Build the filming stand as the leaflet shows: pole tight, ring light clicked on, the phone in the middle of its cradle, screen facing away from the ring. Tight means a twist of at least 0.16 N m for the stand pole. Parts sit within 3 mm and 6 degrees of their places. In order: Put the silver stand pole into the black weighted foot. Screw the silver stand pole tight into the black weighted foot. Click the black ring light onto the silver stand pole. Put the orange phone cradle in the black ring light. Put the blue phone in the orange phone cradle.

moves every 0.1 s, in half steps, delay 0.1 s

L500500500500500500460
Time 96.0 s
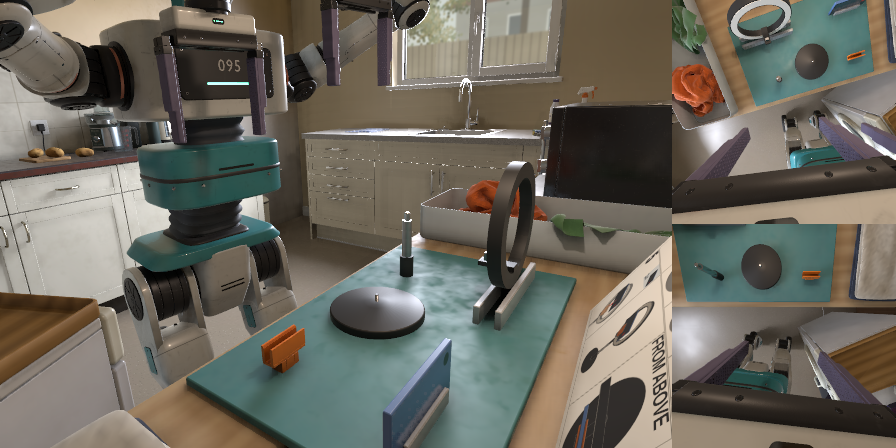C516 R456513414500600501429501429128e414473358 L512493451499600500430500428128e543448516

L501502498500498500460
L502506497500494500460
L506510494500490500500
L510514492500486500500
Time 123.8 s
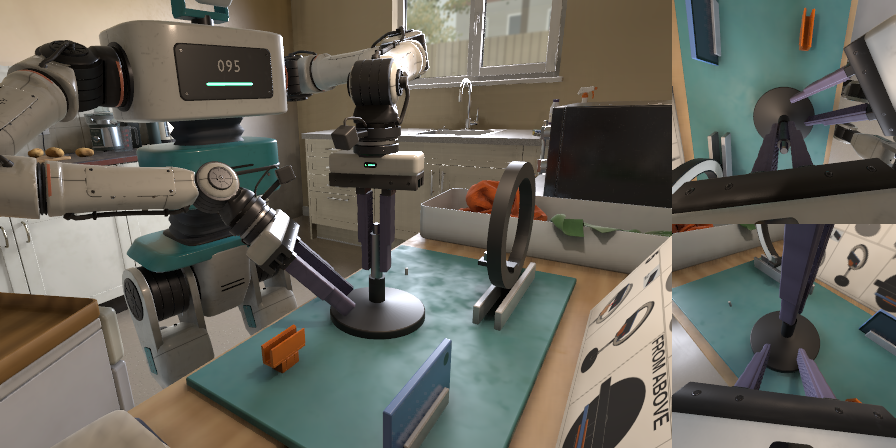C516 R503576397571570501501501400050e391515359 L514562397500600500409500541017e535480468

L503504502500516500500
L503504502500536500500
L504504500500562500500
L504504500500582500500
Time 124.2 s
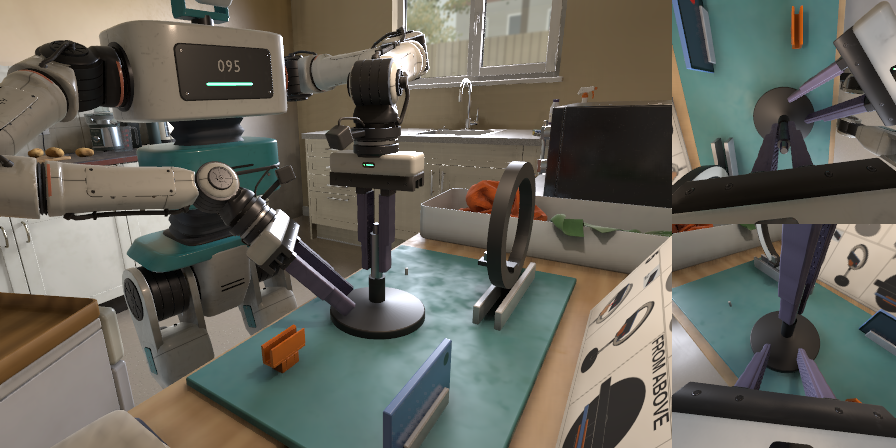C516 R503576397571570501501501400050e392515359 L514562397500600500418500558017e535481468

L504504500500592500500e502506501
L504504500500594500500
L504504500500596500500
L504504500500596500500e502504504
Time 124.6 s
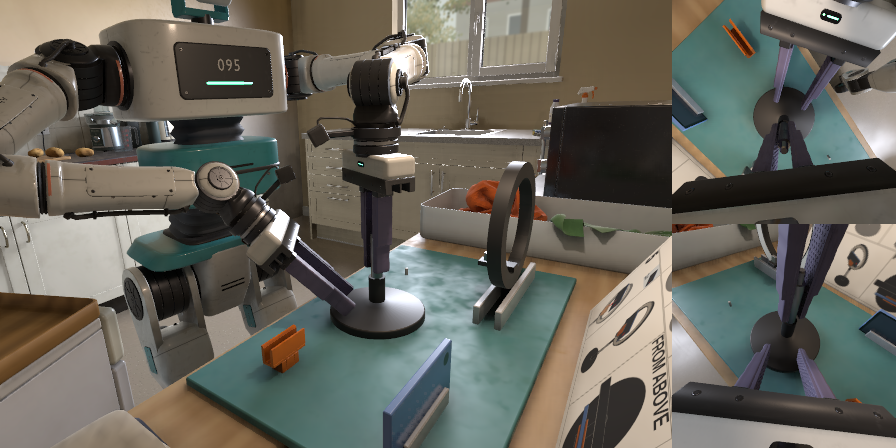C516 R503576397571570501501501400050e392515359 L514562397500600500473500596017e535483468

L504504500500596500500
L504504500500596500500
L503504499500594500500e500504500
L503502499500594500500
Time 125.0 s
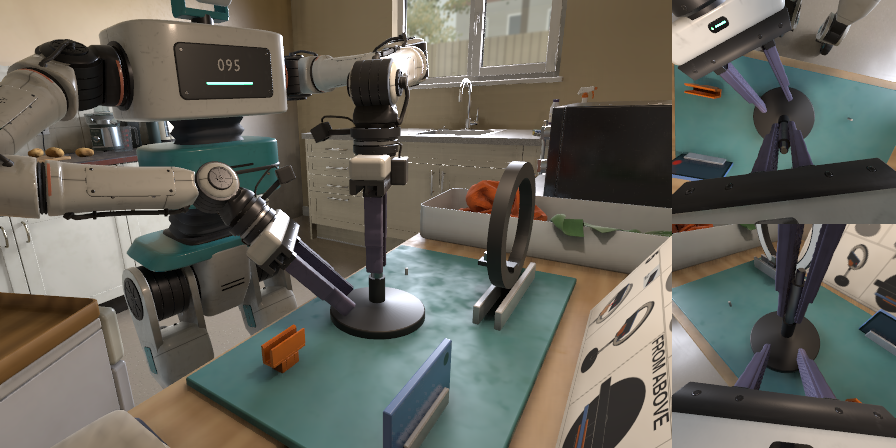C516 R503576397571570501501501400050e391515359 L514562397500600500544500590017e535483468

L504502498500596500500
L504502498500596500500e500502500
L504502498500594500500
R500510500 L503502499500590500500
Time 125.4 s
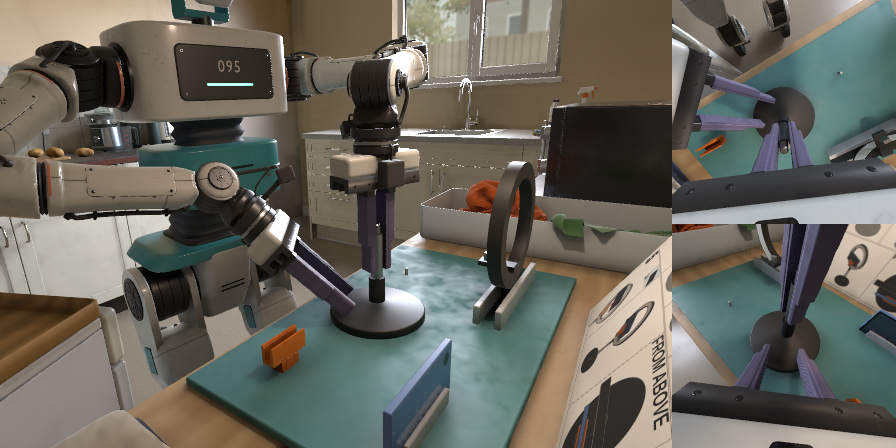C516 R503576397571570501501501400050e392515359 L514562397500600500592500539017e536484468

L503502499500572500500e500500500
L504502498500548500500
L504502498500524500500
L503502499500508500500
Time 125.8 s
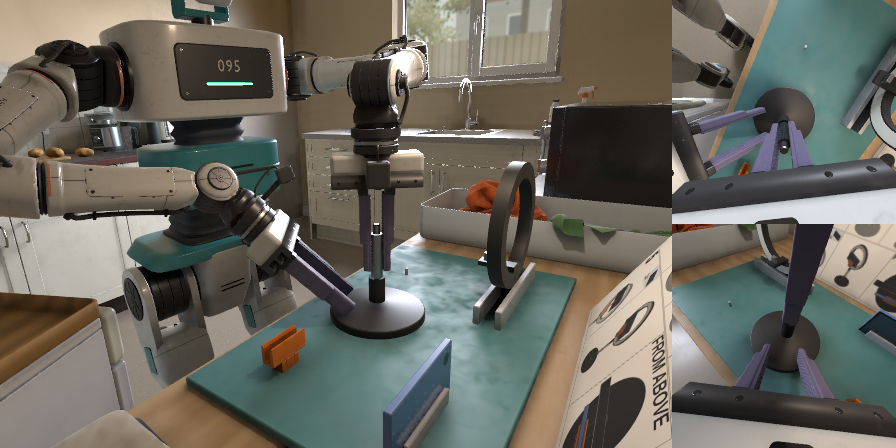C516 R503576397571570501501501400050e391515359 L514562397500600500600500493017e536484468

hold
hold
L503502499500498500515
hold
hold
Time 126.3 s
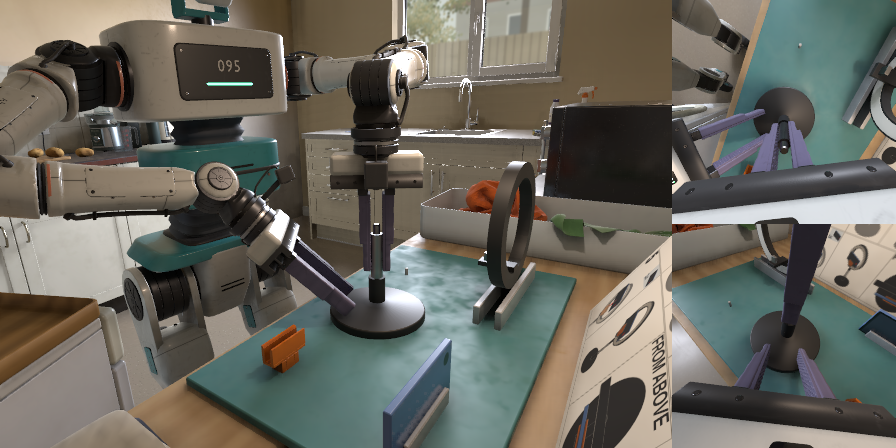C516 R503576397571570501501501400050e391515359 L514562397500600500600500492018e536484468

hold
hold
hold
L501500498500494500500
L501500498500482500500
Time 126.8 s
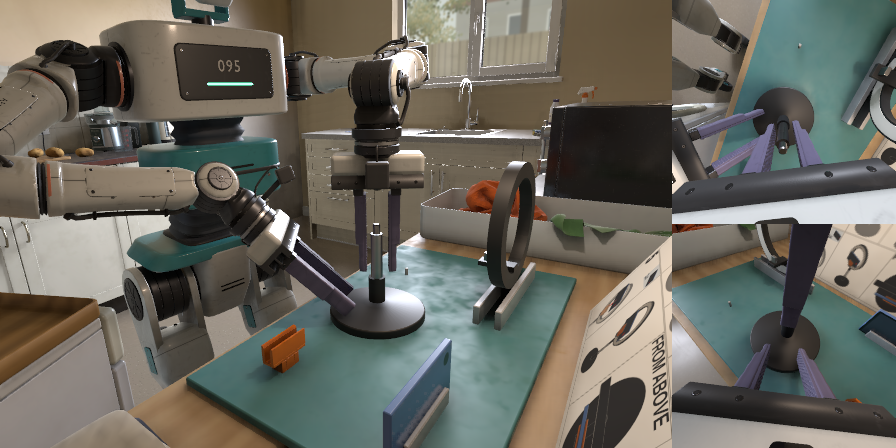C516 R504576397571570501501501400050e391515359 L514562397500600500600500493032e536484468

L498500499500464500500
L500502500500450500500
L500502500500434500500e501494503
L501502498500420500500
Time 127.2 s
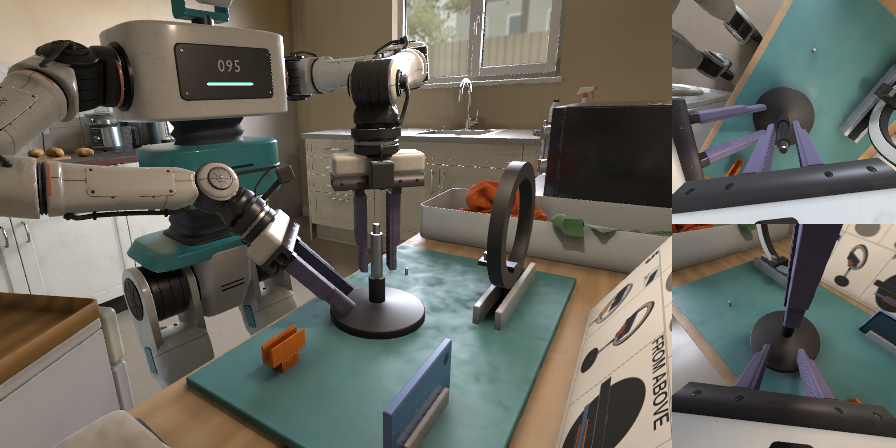C516 R504576397571570501501501400050e391515359 L514562397501600500597500523032e536484468

L501500498500408500500
L501502498500400500500e501496503
L503502499500398500500
L501500498500396500500e498492499
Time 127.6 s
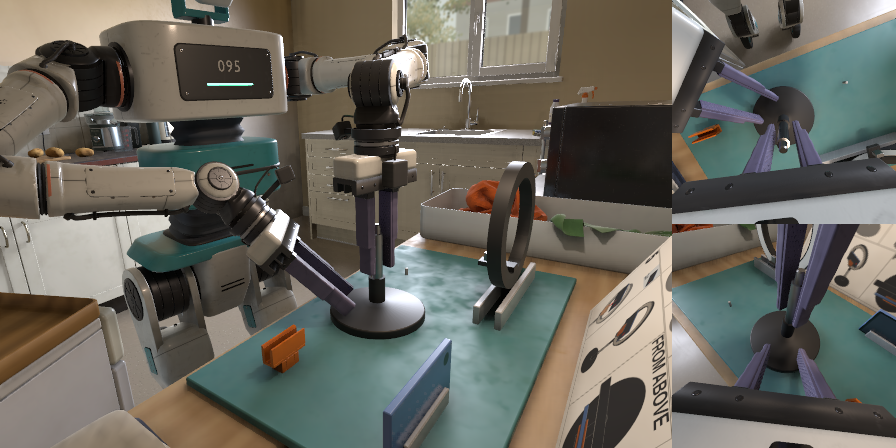C516 R504576397571570501501501400050e391515359 L514562397501600500559500581032e536483468

L500500500500396500500
L500498500500396500500
L503500499500396500500e498490499
L503502499500396500500
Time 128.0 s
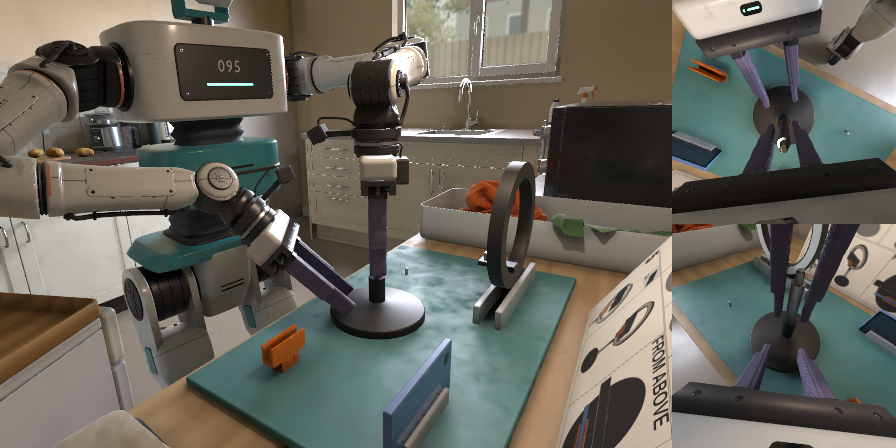C516 R504576397571570501501501400050e391515359 L514562397500600500485500599032e535482468

L501500498500396500500
L500502500499396502500
L500502500500396500500e498492499
L500500500502394501500
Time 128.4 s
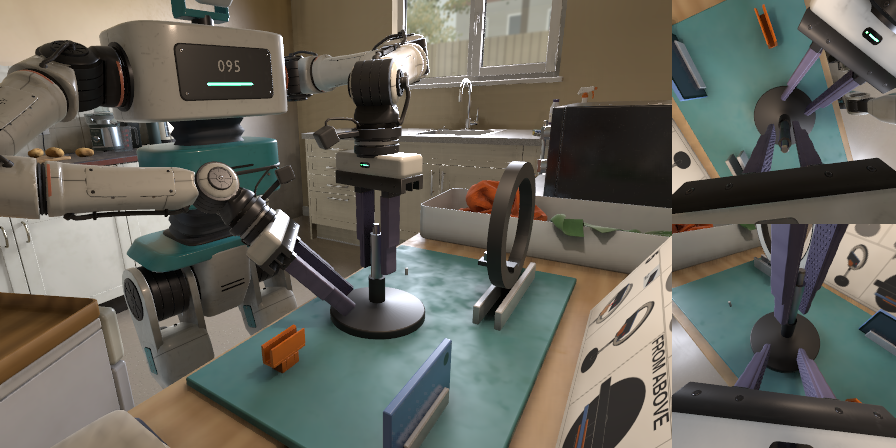C516 R504576397571570501501501400050e391515359 L515562397500600500420500559032e535481468

L498500499502394501500
L500500500500396500500e498492499
L502500501500396500500
L503500499500396500500
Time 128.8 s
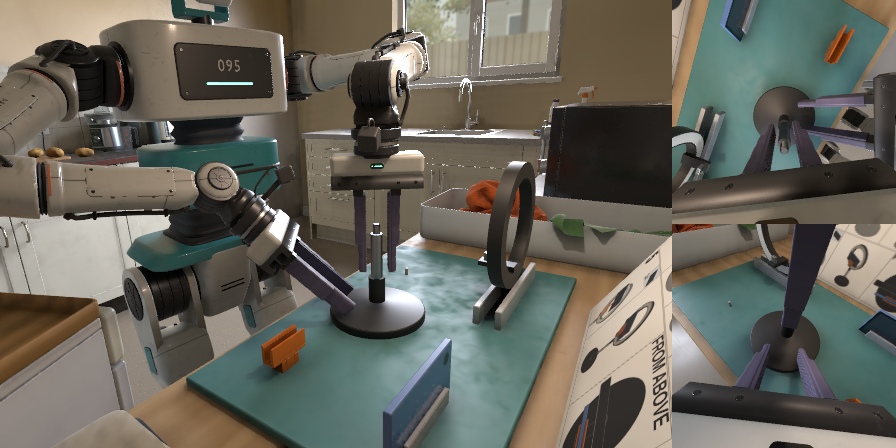C516 R504576397571570501501501400050e391515359 L514562397500600500401500485032e535480468

L501504498500396500500e497490498
L501502498500396500500
L501500498499396502500
L500500500499396502500e500494500
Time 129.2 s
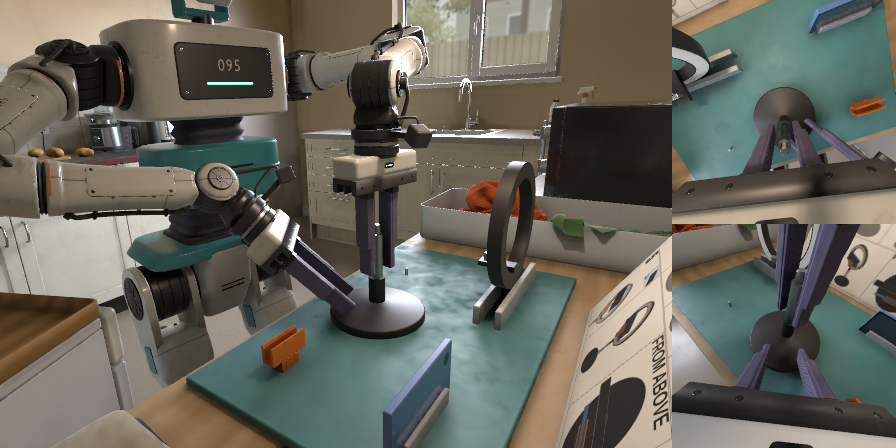C516 R504576397571570501501501400050e391515359 L515562397500600500441500419032e534478467

L500500500500396500500
L500500500500396500500e497488498
L500502500500398500500
L500502500500404500500
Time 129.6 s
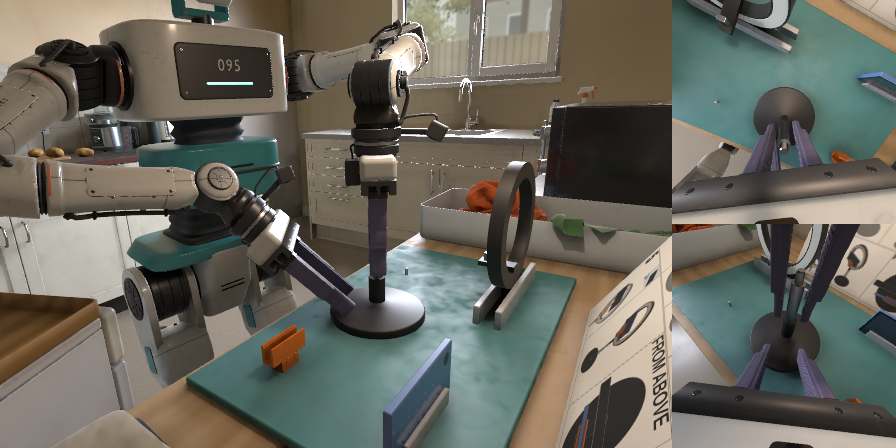C516 R504576397571570501501501400050e391515359 L514562397500600499515499401032e534476467

L500500500500414500500e497490498
L500500500499426502500
L501500498499442502500
L501502498500458500500
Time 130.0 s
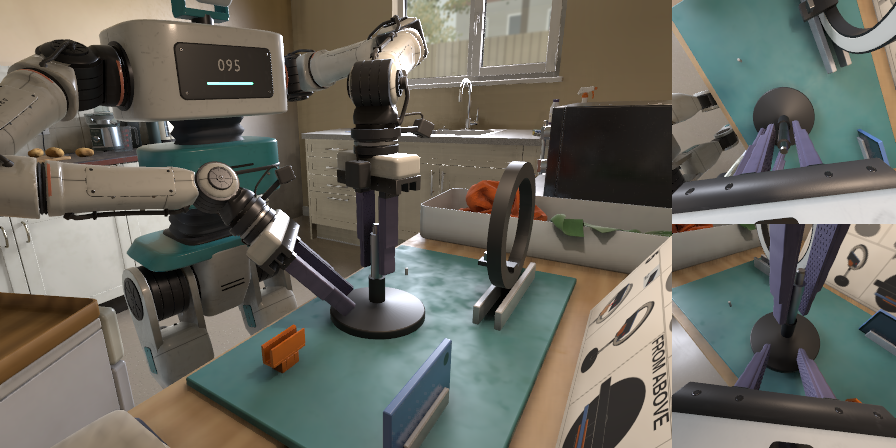C516 R504576397571570501501501400050e391515359 L514562397500600499569499428032e534475467

L500502500500474500500
hold
L502500501500498500500
hold
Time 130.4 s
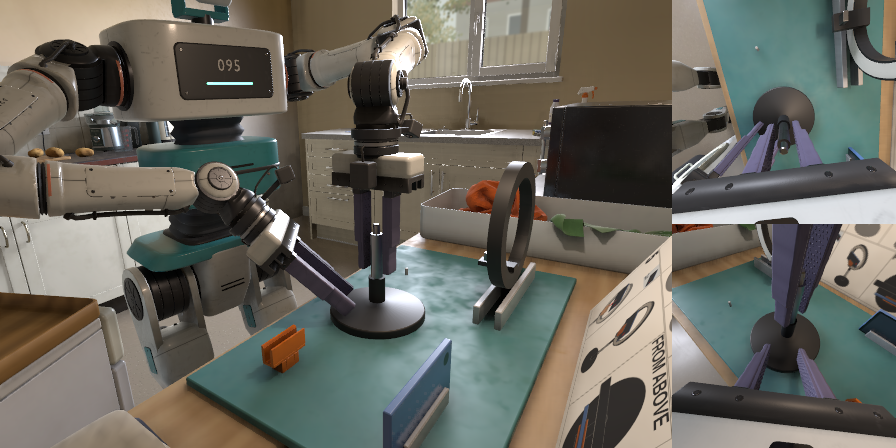C516 R504576397571570501501501400050e391515359 L514562397500600499580499440032e534475467

L501500498502500501468
hold
L500502500500500500500
hold
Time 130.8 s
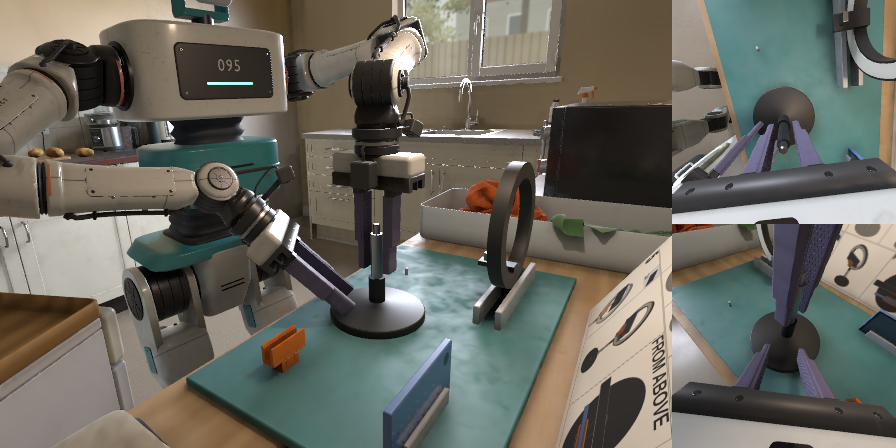C516 R504576397571570501501501400050e391515359 L514562397500600500580500440024e533475467

hold
hold
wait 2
L501502498500506500500e497494498
L501502498500514500500
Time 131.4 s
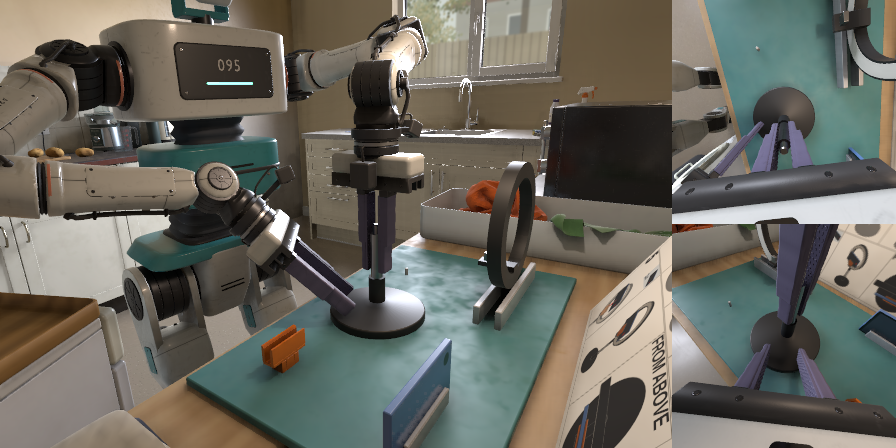C516 R504576397571570501501501400050e391515359 L514562397500600500579500439017e533474467

L502502497500524500500
L504502498500538500500
L504502498500560500500
L504502498500578500500
